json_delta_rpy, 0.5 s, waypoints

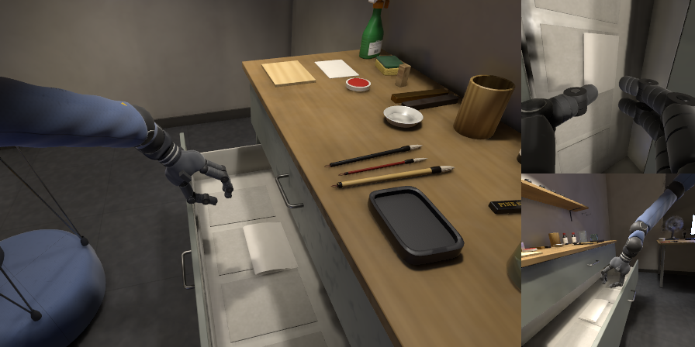R 779 -228 250, 57 0 -82, 82 0 57, 26, tips 0 -24 176, 15 23 178, -15 25 178. Camera 738 -970 890, 17 77 -61, 97 -23 -2

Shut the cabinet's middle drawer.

{"arm": {"position": {"x": -103.0, "y": 9.6, "z": 21.1}, "rotation": {"roll": -0.4, "pitch": -5.5, "yaw": 0.0}, "grip": 0.11, "thumb": {"thumb_x": 0.0, "thumb_y": 6.2, "thumb_z": -1.1}, "index": {"index_x": 0.0, "index_y": -4.7, "index_z": -1.1}, "middle": {"middle_x": 0.0, "middle_y": -5.4, "middle_z": -1.2}}}
